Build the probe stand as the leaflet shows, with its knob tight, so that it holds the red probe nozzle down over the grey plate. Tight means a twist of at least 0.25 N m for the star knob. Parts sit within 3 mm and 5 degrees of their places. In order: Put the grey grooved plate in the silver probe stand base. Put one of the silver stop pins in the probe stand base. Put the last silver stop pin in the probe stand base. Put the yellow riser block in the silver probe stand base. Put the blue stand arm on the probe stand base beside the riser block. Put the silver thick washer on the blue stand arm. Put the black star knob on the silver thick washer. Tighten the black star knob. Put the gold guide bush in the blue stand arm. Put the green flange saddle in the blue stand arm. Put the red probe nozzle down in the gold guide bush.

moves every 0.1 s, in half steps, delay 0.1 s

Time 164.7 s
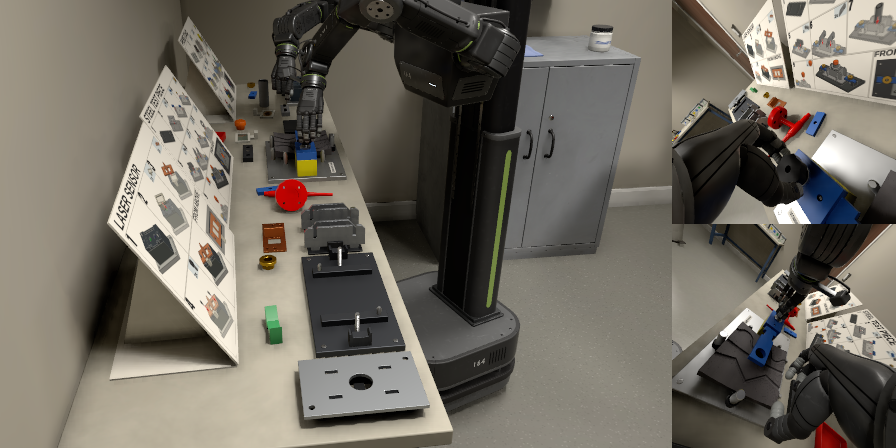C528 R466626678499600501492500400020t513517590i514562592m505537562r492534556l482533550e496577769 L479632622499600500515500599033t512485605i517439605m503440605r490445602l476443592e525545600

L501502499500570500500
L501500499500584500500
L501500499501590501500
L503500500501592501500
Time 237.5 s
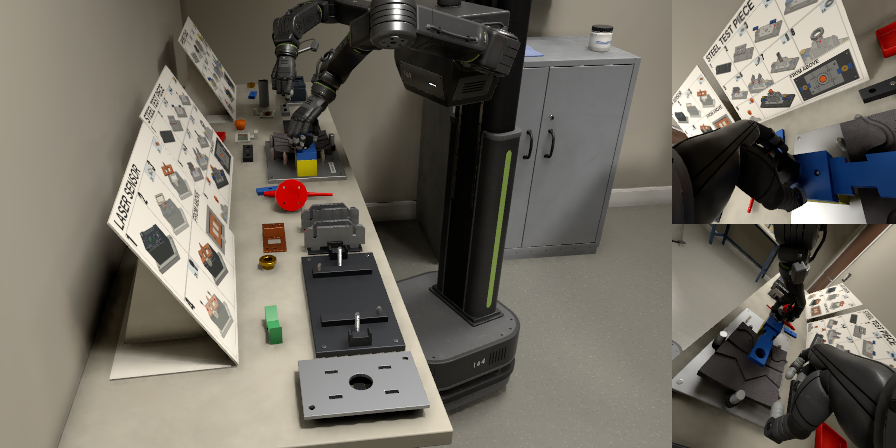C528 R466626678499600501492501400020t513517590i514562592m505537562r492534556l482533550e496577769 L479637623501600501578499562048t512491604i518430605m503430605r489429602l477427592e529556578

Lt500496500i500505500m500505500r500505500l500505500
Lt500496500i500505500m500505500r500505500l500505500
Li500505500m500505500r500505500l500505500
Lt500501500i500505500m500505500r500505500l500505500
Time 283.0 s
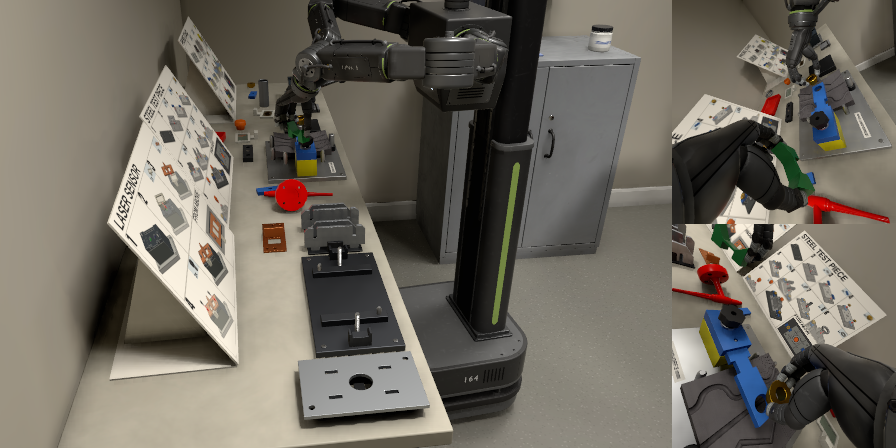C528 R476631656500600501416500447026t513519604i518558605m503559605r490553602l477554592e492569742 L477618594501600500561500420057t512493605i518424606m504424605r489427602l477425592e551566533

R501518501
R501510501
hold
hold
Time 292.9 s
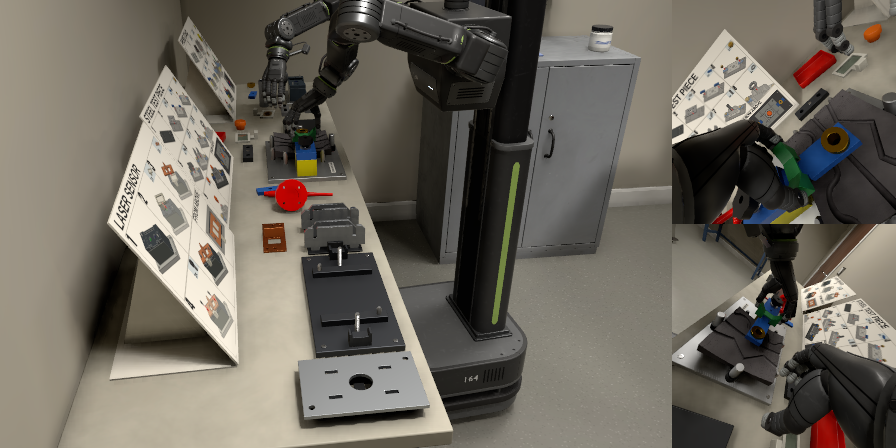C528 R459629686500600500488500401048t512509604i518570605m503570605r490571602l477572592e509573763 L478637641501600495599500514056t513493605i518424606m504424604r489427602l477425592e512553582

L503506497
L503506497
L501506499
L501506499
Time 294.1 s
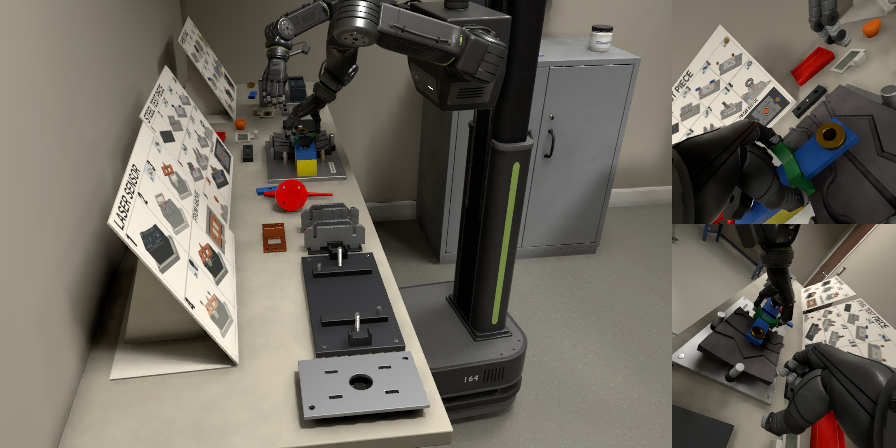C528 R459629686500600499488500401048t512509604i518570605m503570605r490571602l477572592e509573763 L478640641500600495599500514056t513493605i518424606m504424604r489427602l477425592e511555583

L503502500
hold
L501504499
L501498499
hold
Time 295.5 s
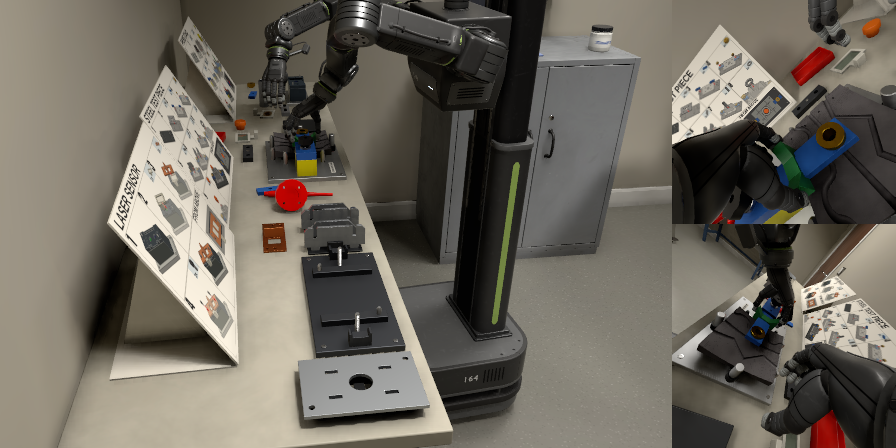C528 R459629686500600500488500401048t512509604i518570605m503570605r490571602l477572592e509573763 L478640641500600495599500514058t513494605i518423606m504423604r489427602l477425592e511555583

Lt500502500i500498500m500498500r500497500l500497499
Lt500509500i500497501m500494501r500493500l500494498
Lt500512499i500491499m500492500r500490500l500492497
L501498499m500494500r500491500l500493497
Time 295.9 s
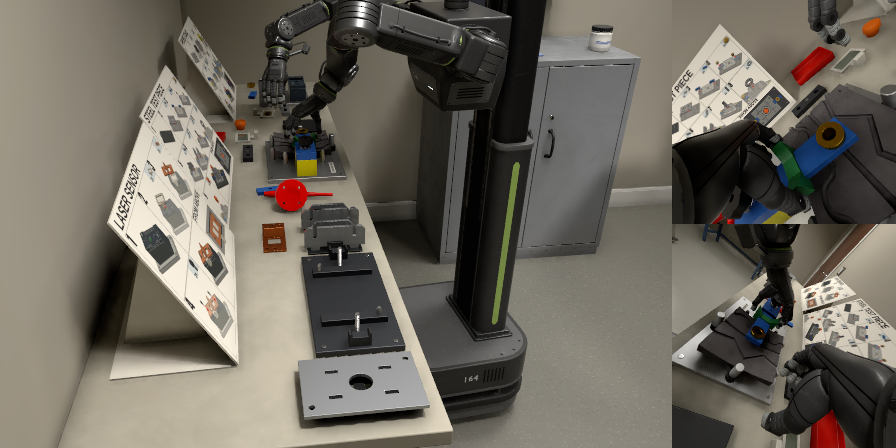C528 R459629686500600500488500401048t512509604i518570605m503570605r490571602l477572592e509573763 L478640641500600495599500514069t513500605i518418606m504418605r489421603l477422590e511555583

Lm500497500l500494497
L501496499i500499500
L501486499i500501500
L503470500
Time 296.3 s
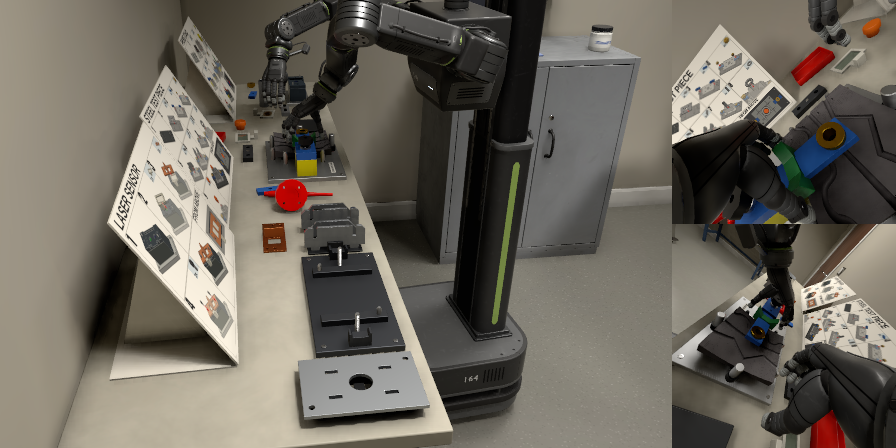C528 R459629686500600500488500401048t512509604i518570605m503570605r490571602l477572592e509573763 L478640641501600495599500514081t513507604i518413605m504413605r489414603l477416588e511555583

L503446500
L503434500
L503446500
hold
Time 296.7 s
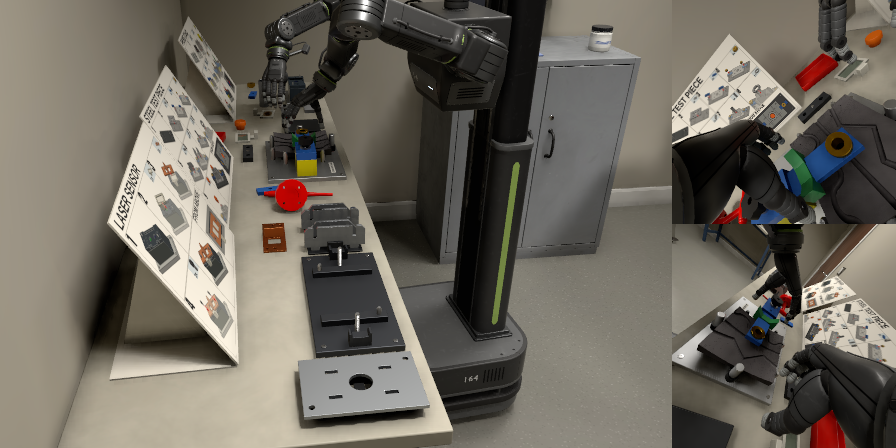C528 R459629686500600499488500401048t512509604i518570605m503570605r490571602l477572592e509573763 L478632641500600495599500515081t513508604i518414605m504413605r489414603l477416588e513551581

hold
hold
L501498496500502500500t500499500i500501500m500502500r500501500l499499500
L501492490497506500500
L501484482492514503500t500497500i500503500m500503500l500501501e511482491
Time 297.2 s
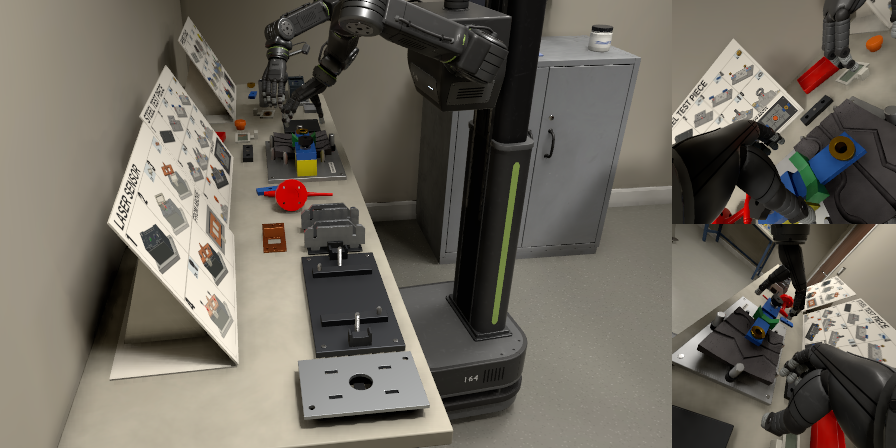C528 R459630686500600500488500401048t512509604i518570605m503570605r490571602l477572592e509573763 L478629641500600495599500514081t513508604i518414605m504413605r489414603l477416588e514549581

L499474472483524504500r500502500
L495468463478532504500t499496500i500504500m500503500l500501500
L492464458475536504500t499494501r500503500l500502501
L494464454473538506500t500497500i500503500m500503500r500501500l500502501
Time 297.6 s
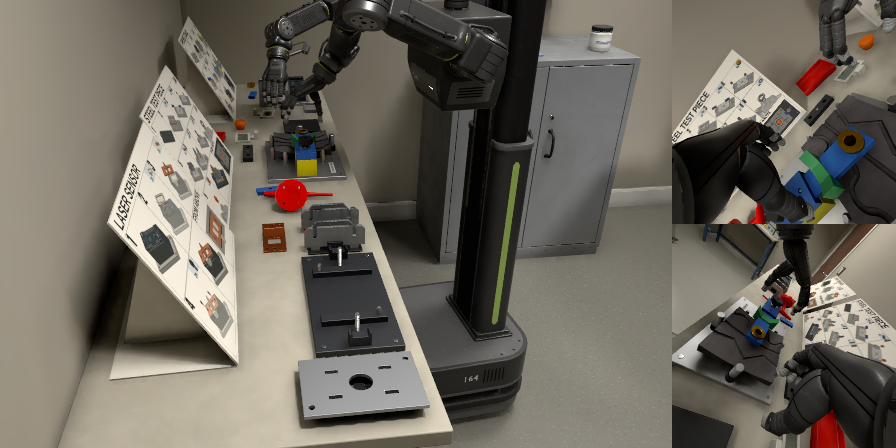C528 R459629686500600499488500401048t512509604i518570605m503570605r490571602l477572592e509573763 L477626637498599487600502503075t513504604i518417605m504417605r489416603l477417589e517545578

L496472451473538506500m500503500r500503500
L502484448473538506500t500499500i500502500m500503500r500501500l500501501
L506496443473538506500r500504500e530484467
L507502442473538506500t500498500i500503500m500503500r500501500l500502501
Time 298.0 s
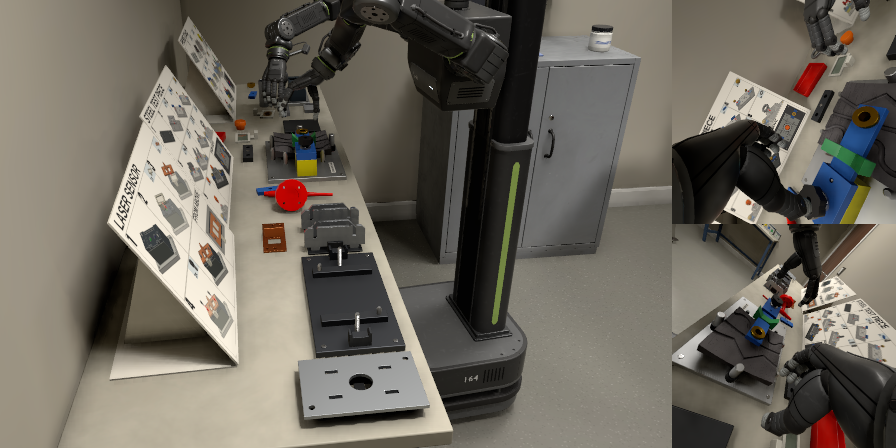C528 R459629686500600499488500401048t512509604i518570605m503570605r490571602l477572592e509573763 L476621630492597475598504483068t513501604i518420605m504420605r489418603l477419590e522541572

L508506440472538504500t500494500i500503500m500501500r500504500
L508506440472538504500t500497500m500502500r500501500l500499500e529506450
L508506440472538504500t500495500i500504500m500502500r500504500l500502501e528520442
L508506440473538506500t500499500i500502500m500503500r500501500e529532432
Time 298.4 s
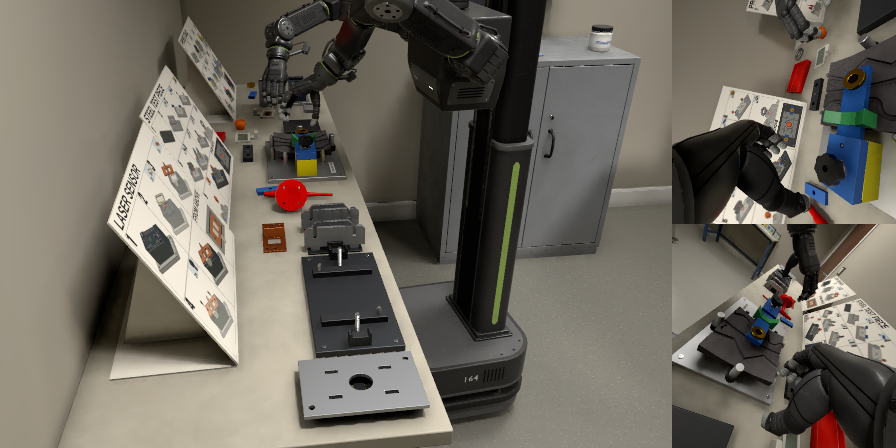C528 R459629686500600499488499401048t512509604i518570605m503570605r490571602l477572592e509573763 L476622619481590462591502458061t513497604i518424605m504422605r489422603l477421590e527539566

L510508439473538506500t500495500i500503500m500501500r500504500l500503501e534536430
L510508439473538506500t500499500m500503500r500501500l500502501e538538429
L510508439473538506500t500497500i500503500m500501500r500503500l500502501e543538431
L508506440473538506500t500499500m500503500l500502500e548540433
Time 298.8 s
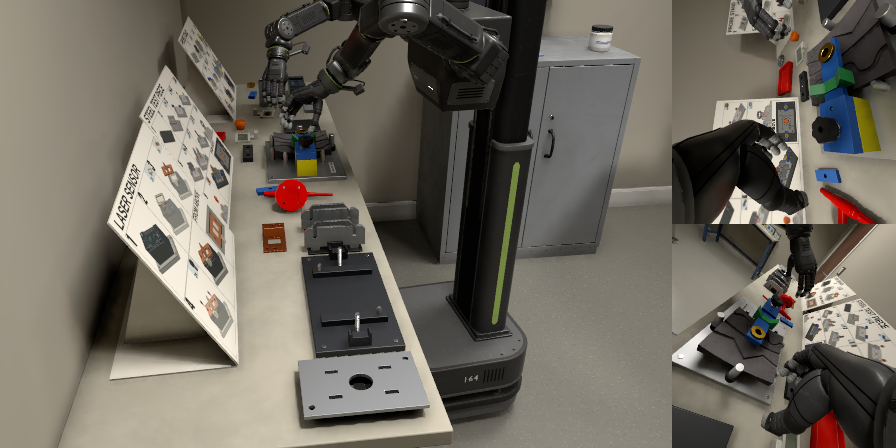C528 R459629686500600499488499401048t512509604i518570605m503570605r490571602l477572592e509573764 L477623610470584455581498441056t513494604i518426605m504424605r490424602l477424591e533545554

L508506440473538506500t500497500i500503500m499500500r500503500l500502500e552540437
L508506440473538506500t500499500m500503500l500502500e557540441
L510508439473538506500t500497500i500502500m500501500r500503500e560540443
L511510440473536506500t500493500i500504500m500503500r500503500l500502500e561542448
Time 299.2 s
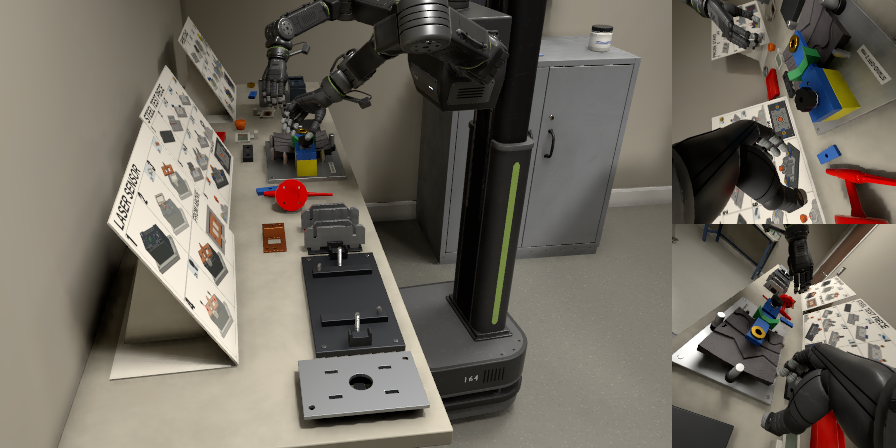C528 R459629686500600499488500401048t512509604i518570605m503570605r490571602l477572592e509573763 L477624599455575451564488424051t513491604i518430605m503426605r490427602l477426592e541551543

L514518446475534504500t500499500i500501500m500500501e556546453
L518528454478530504500m500502500e550552459
L520536464480526504500m500502500e545556465
L521542468483524504500m500503500r500501500e541558470
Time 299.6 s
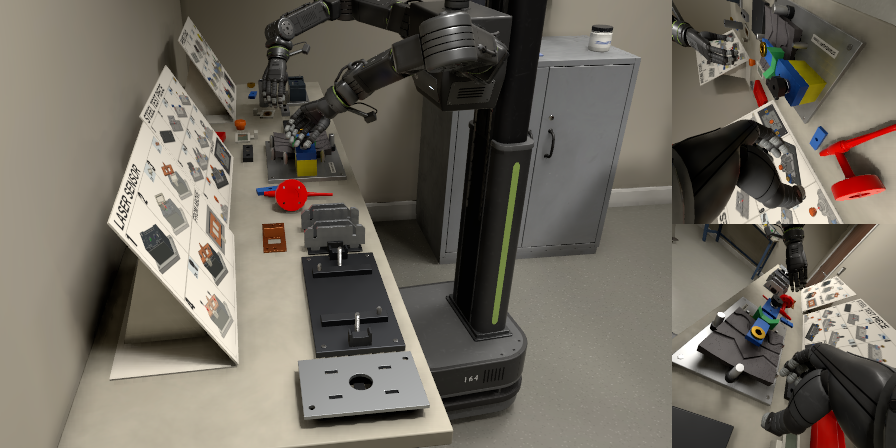C528 R459629686500600500488500401048t512509604i518570605m503570605r490571602l477572592e509573763 L479626590443566451548478415046t513489604i518432605m504428605r490430603l477429592e551559535

L523546469483524504500e541558473
L525546469483524504500l500501500e543554477
L525548469483524504500e543552480
L524546471483522504500e543546482
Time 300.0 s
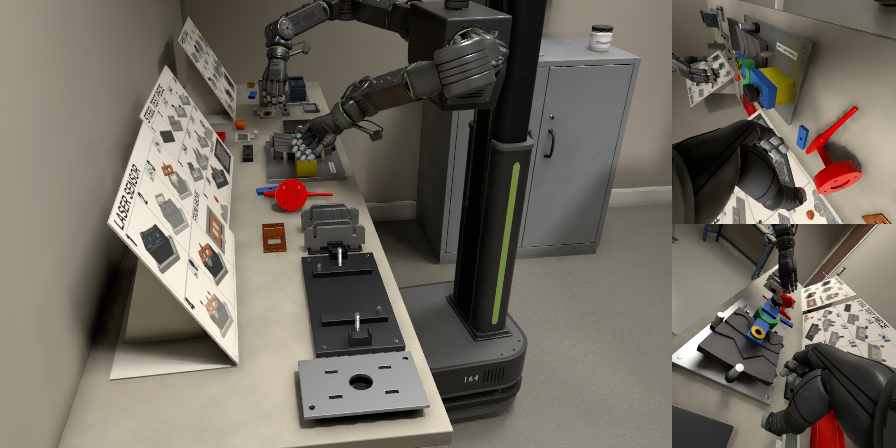C528 R459629686500600500488500401048t512509604i518570605m503570605r490571602l477572592e509573763 L482633584435560453536470412046t513490604i518431605m504431605r490430603l477429592e559568530

L519540474485520502500
L516532479487516502500e528528493
L511518488
hold
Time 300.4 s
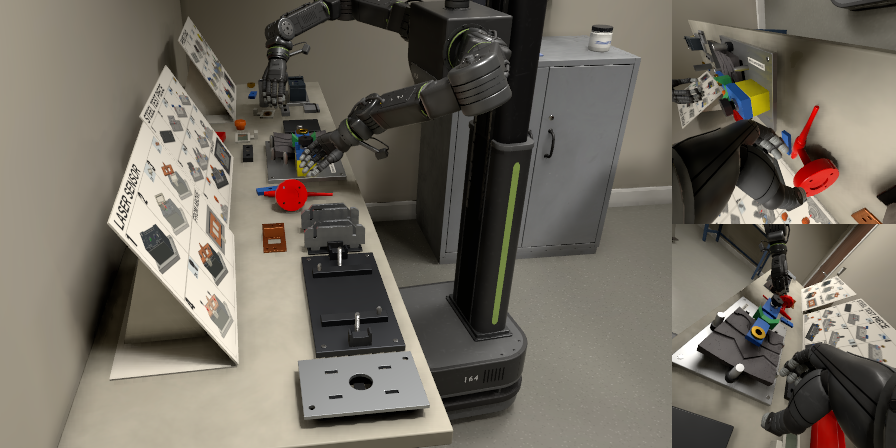C528 R459629686500600500488500401048t512509604i518570605m503570605r490571602l477572592e509573763 L485641580428555457526463411046t513490604i518431605m504431605r490431603l477430592e565575527

hold
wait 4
L500500500
hold
hold
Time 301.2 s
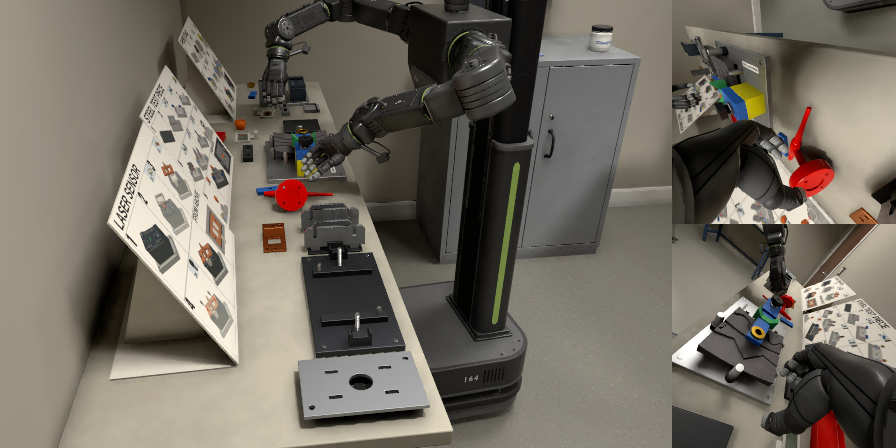C528 R459629686500600500488500401048t512509604i518570605m503570605r490571602l477572592e509574764 L486642579428554457524462411046t513490604i518431605m504431605r490431603l477430592e566576527

L501498501
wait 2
L500500500
L497502497
L494506495
